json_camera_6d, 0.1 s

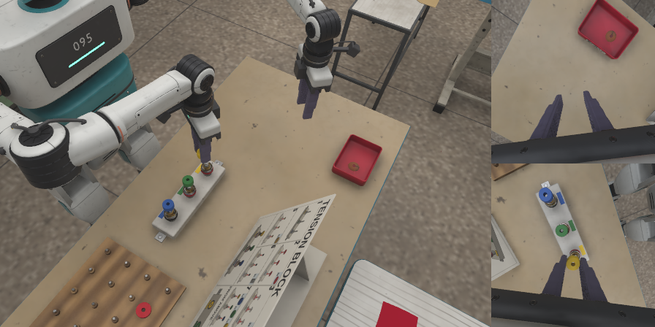R -107 -28 969, -3 56 83, -46 -74 48, 27. L 160 -153 1062, -3 56 83, 21 81 -54, 44. Base. Camera 915, 3 -56 -83
{"right": {"position": [-0.107, -0.028, 0.969], "rotation": [-0.885, 0.368, -0.285, -0.464, -0.743, 0.482], "gripper": 0.027}, "left": {"position": [0.160, -0.153, 1.062], "rotation": [0.978, -0.154, 0.142, 0.207, 0.813, -0.544], "gripper": 0.044}, "base": [0.000, 0.000, 0.000]}

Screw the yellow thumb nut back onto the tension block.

{"right": {"position": [-0.103, -0.031, 0.982], "rotation": [-0.855, 0.411, -0.316, -0.517, -0.715, 0.470], "gripper": 0.015}, "left": {"position": [0.160, -0.153, 1.062], "rotation": [0.978, -0.154, 0.143, 0.207, 0.813, -0.545], "gripper": 0.044}, "base": [0.000, 0.000, 0.000]}
